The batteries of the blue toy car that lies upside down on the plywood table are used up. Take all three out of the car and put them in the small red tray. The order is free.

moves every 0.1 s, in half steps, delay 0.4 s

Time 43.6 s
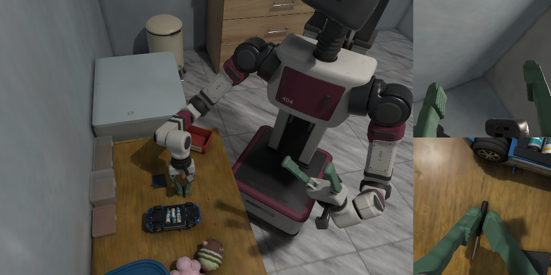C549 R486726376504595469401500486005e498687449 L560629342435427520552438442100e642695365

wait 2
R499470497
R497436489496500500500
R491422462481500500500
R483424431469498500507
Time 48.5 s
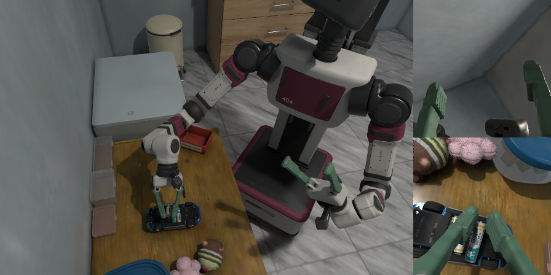C549 R478704344503571430402489484013e494683436 L560629342435427520552438442100e642695365

R528496604512466512500
R528498604513464510500
R527500606512462507500
R527504606512462503500
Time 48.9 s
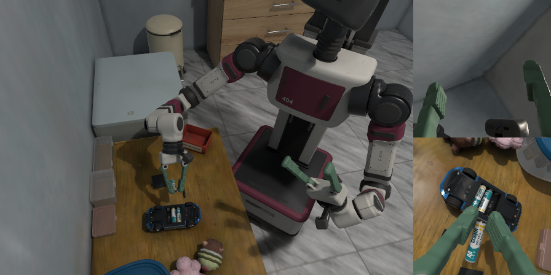C549 R482700364508577437409479463013e489679452 L560629342435427520552438442100e642695365

R527506606513460501500
R528506604512460500500
R528508604509460496500
R528510604511460493500
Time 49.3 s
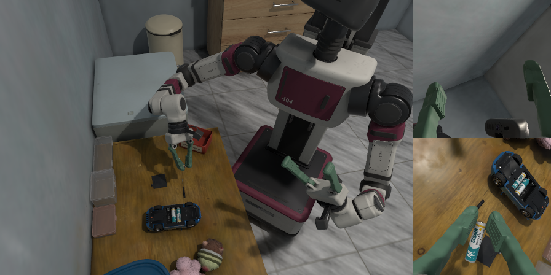C549 R489700387517583447424477439013e486669472 L560629342435427520552438442100e642694365

R525512597511464490500
R522516586507468488500
R518522570505476491500
R514524551503486495500
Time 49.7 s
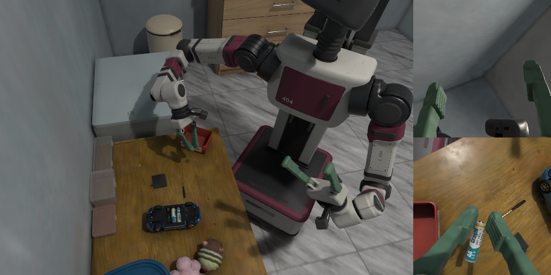C549 R495702410532586461445483418013e485652488 L560629342435427520552438442100e642694365

R507516527
R502504508503498499500
hold
hold
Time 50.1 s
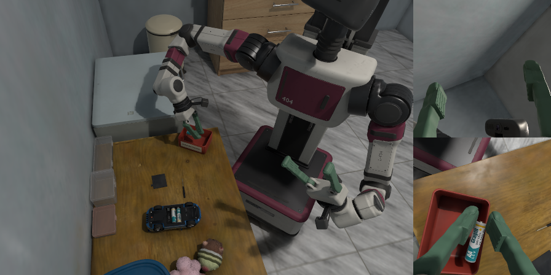C549 R500706427544585473463490408012e488641496 L560629342435427520552438442100e642695365

R496522502
R493544503
R495552501500502500500
R498550499
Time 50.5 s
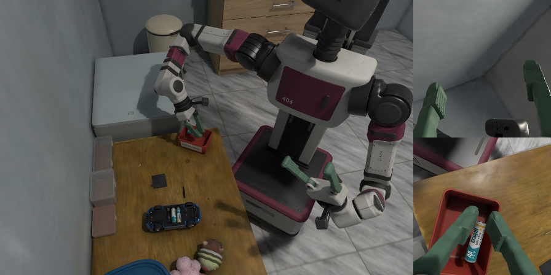C549 R500707429545585474464491407012e489641498 L560629342435427520552438442100e642695365

R501540498
R500530500
R499522502
R500514500500500500506
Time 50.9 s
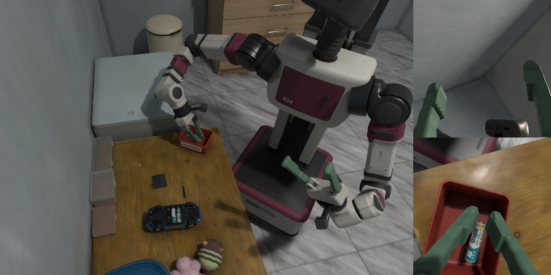C549 R499716429545585474463491407012e493652498 L560629342435427520552438442100e642695365

R500506500
hold
hold
hold
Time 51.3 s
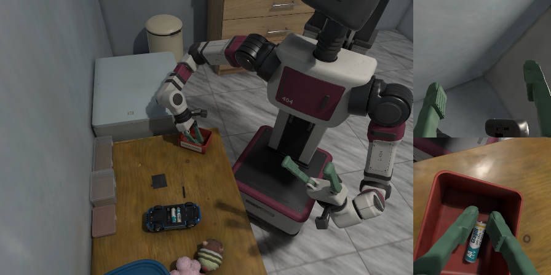C549 R499722429545585474463491407012e497661496 L560629342435427520552438442100e642695365

hold
hold
hold
R500470500
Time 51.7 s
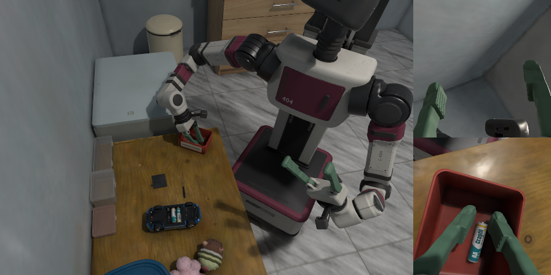C549 R499723429545585474463491407019e497661496 L560629342435427520552438442100e642695365

R499438497
R497420489502506501500
R493418473503516502511
R490444440505534503500
R484476411508550502500
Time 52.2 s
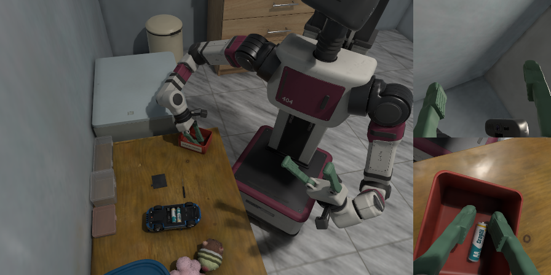C549 R499720429545585474463491407019e496659497 L560629342435427520552438442100e642695365

R479496396504556500500
R478506395502554501500
R479514396501554498500
R478518398499554497500
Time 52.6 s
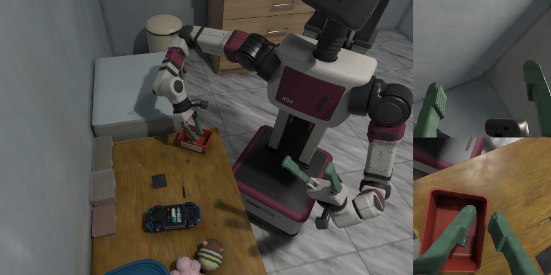C549 R498705422540587471452493413019e487643495 L560629342435427520552438442100e642695365

R479522400496552495500
R481526404494550494500
R483528417494546494500
R486528431493538496500
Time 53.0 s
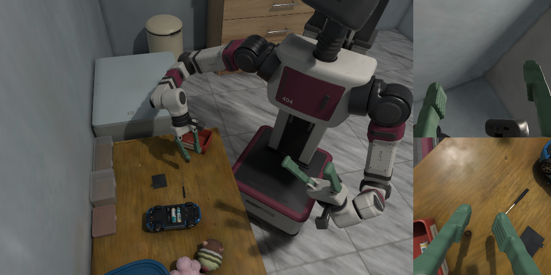C549 R493706399526588460421496439030e487665480 L560629342435427520552438442100e642695365

R489530449493526496500
R492528467497514498500
R495518485498506499500
R498506496
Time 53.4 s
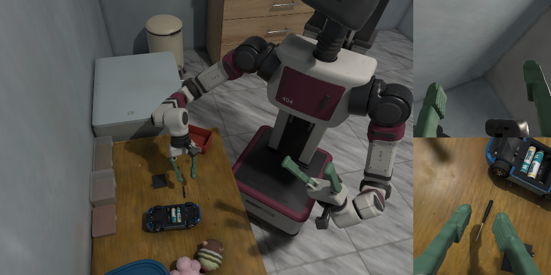C549 R489711379513586450404499472030e492680462 L560629342435427520552438442100e642695365

hold
hold
R502506501499498502482
R503514502499496502500
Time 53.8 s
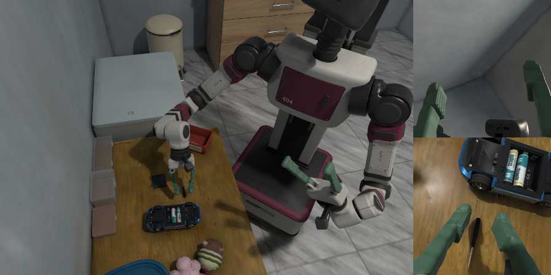C549 R487717370509584446401501485030e496685456 L560629342435427520552438442100e642695365

R503518502500496500500
R501520503
R499522502
R500522500
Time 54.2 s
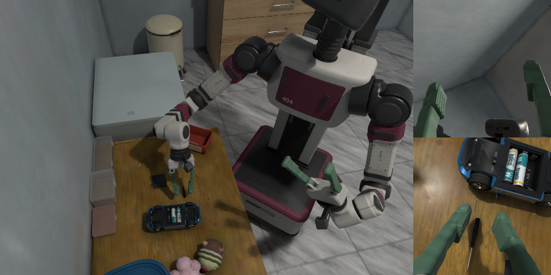C549 R487717370508584446401500485030e497685456 L560629342435427520552438442100e642695365

R500518500
R500516500
R500512500
R500510500
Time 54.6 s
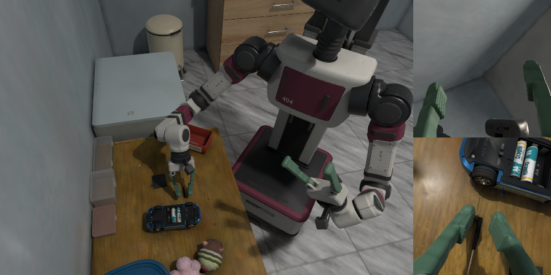C549 R487722371509584446401500483017e499687456 L560629342435427520552438442100e642695365

R500506500
R500506500
hold
hold
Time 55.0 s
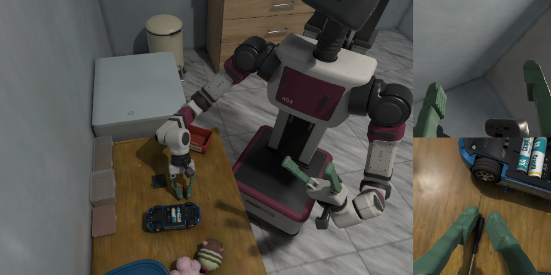C549 R487725371509584446401500483012e501688456 L560629342435427520552438442100e642695365

hold
R500506500500500500496
hold
R500506500502500501496
hold
R500506500501500498500
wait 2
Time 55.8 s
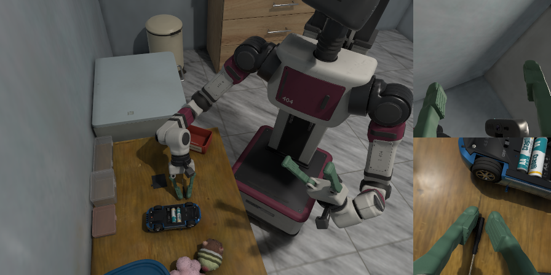C549 R487725371509583446401500483012e501688456 L560629342435427520552438442100e642695365

hold
R498490499
R498472499
R500448500
R499432497
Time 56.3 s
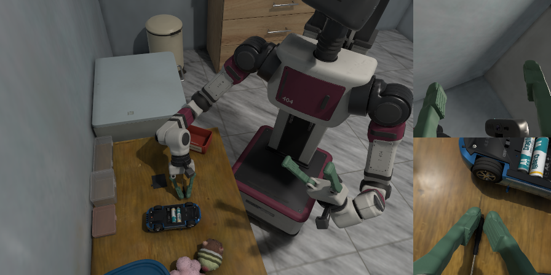C549 R488726371510584446401500483006e501688456 L560629342435427520552438442100e642695365

R497428482
R493434461500502500500
R489450442
R486468428500502500500
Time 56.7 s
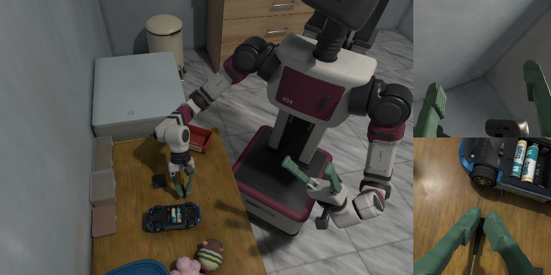C549 R487720370510584446401500483006e498686456 L560629342435427520552438442100e642695365

R484486422
R484498422499502502500
R485510432499502502500
R488518443
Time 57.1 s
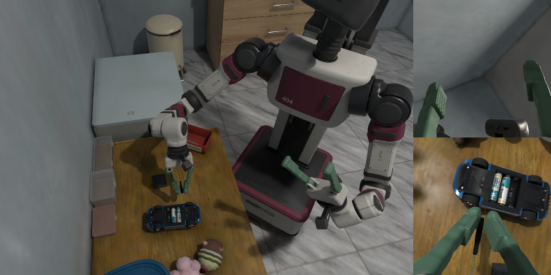C549 R486706363509584446401500484006e491682447 L560629342435427520552438442100e642695365

R492524460
R493528477
R496518491
R499506497
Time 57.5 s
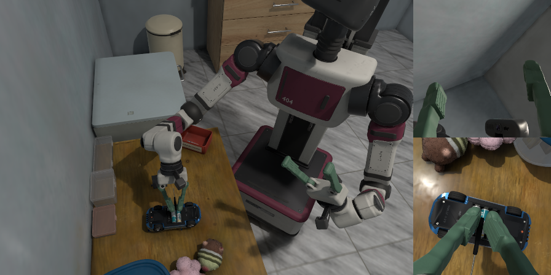C549 R482705346508584446401500485006e492680430 L560629342435427520552438442100e642695365

hold
hold
R501510503
R501518503
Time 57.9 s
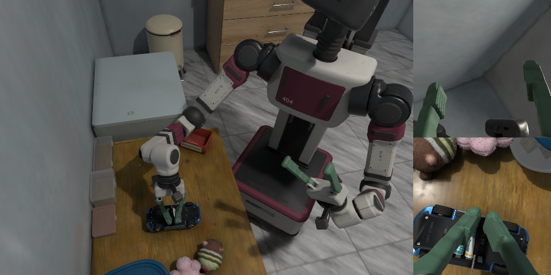C549 R481709340508584446401500485006e494680425 L560629342435427520552438442100e642695365

R500520500
R500514500500502500500
R502510501
R500506500
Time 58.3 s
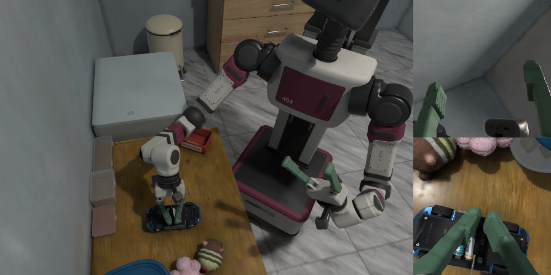C549 R481710340508584446401500485006e494680425 L560629342435427520552438442100e642695365

hold
R500500500500500500506
hold
hold
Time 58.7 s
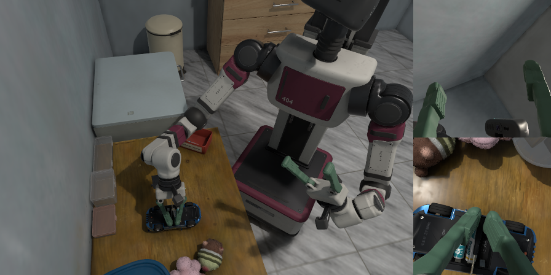C549 R481714341507584446401500486006e496681426 L560629342435427520552438442100e642695365

hold
hold
hold
R500500500503500499500
R499500502515500502500
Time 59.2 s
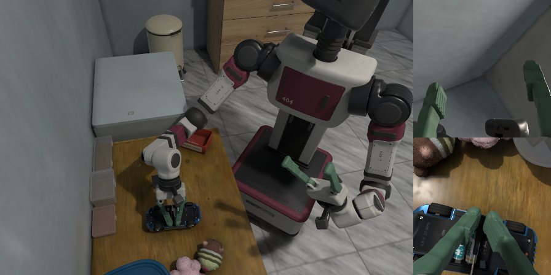C549 R481714341507584446401500486006e496681426 L560629342435427520552438442100e642695365

R498500503527500505500
R499500506532500505500
R499502509535500505500
R500502512535500505500
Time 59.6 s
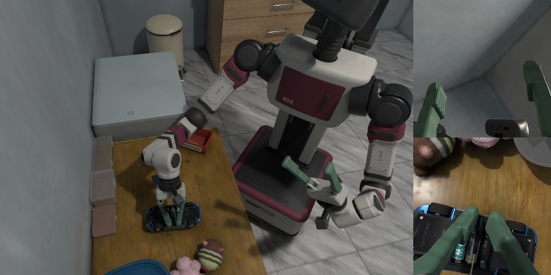C549 R481714341508584447401500486012e496681425 L560629342435427520552438442100e642695365

R498502515535500505497
R498502515536500506506
R499502513535500505500
R499502509521500504500
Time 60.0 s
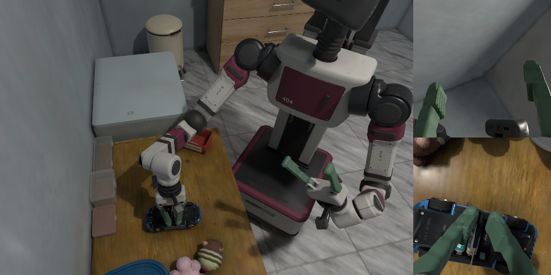C549 R481715342505594467401500486012e495676416 L560629342435427520552438442100e642695365

R498504503508500502500
R500504500
R501504498
hold
